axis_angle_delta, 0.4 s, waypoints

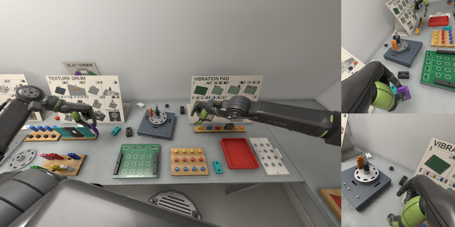R 480 -6 164, -17 38 -91, 91 42 0, 28, tips 15 17 124, 15 77 125, 6 43 74, -10 40 66, -21 39 59. L 315 464 169, -23 -30 -92, -81 59 1, 0, tips 15 -35 124, 16 -55 125, 7 -45 63, -10 -43 56, -22 -41 51. Base. Camera 98 22 616, 64 16 -75, 25 -97 0

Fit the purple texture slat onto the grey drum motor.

right position: 0.0 0.0 0.0; thumb: 0.0 0.0 0.0; index: 0.0 0.0 -0.1; middle: 0.0 0.0 0.0; ring: 0.0 0.0 0.0; little: 0.0 0.0 0.0
left position: 6.9 -4.5 0.1; rotation: 0.00 0.01 1.00 24.8; gripper: 0.0; thumb: 0.5 -2.8 -1.3; index: 0.5 2.9 -1.5; middle: 0.0 0.0 0.0; ring: 0.0 0.0 -0.1; little: 0.1 0.1 0.1
base: 0.0 0.0 0.0
